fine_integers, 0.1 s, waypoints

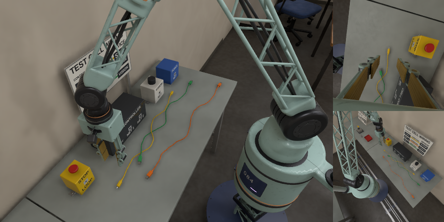R 614 -319 203, 0 0 -100, 60 -80 0, 60. Base. Camera 704 252 977, -37 -61 -70, -85 53 -2
61379,-31872,20282,29770,9924,19,6024,0,0,0

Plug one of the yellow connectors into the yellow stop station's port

61382,-31824,16767,29781,9895,-28,6024,18,22,2
